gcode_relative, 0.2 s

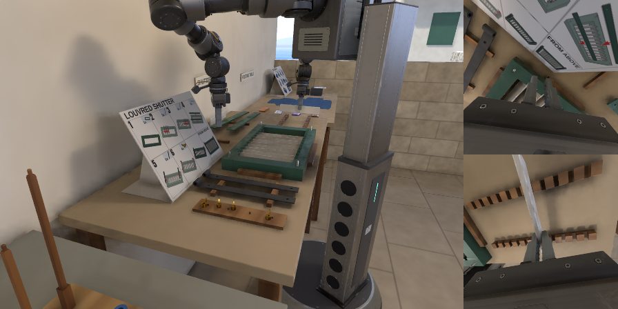R 456 -347 90, -7 17 -98, 48 -86 -18, 7. L 303 380 159, 0 0 -100, 84 -54 0, 15. Base. Camera -545 1032 446, 71 -60 -37, -65 -76 0

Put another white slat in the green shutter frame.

T1 G91 G1 X-19.9 Y42.3 Z5.0 A3.4 B1.6 C0.3 S0.0
